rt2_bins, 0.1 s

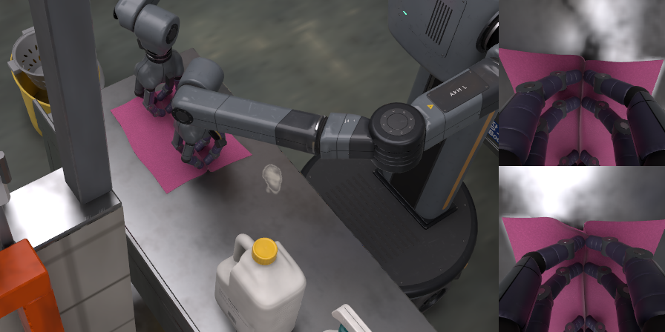R 622 -317 859, 1 0 -100, -100 3 -1, 0, tips 22 -4 177, 22 14 177, -22 11 177, -22 -7 177. L 626 -139 859, 0 0 -100, 100 -2 0, 0, tips 22 10 176, 22 -9 176, -22 -10 176, -22 8 177. Camera 1271 787 2453, -37 -43 -82, -82 58 7

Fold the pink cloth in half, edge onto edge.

0 128 128 132 128 128 128 255 128 128 128 128 128 128 128 128 128 128 128 128 128 128 132 128 128 128 255 128 128 128 128 128 128 128 128 128 128 128 128
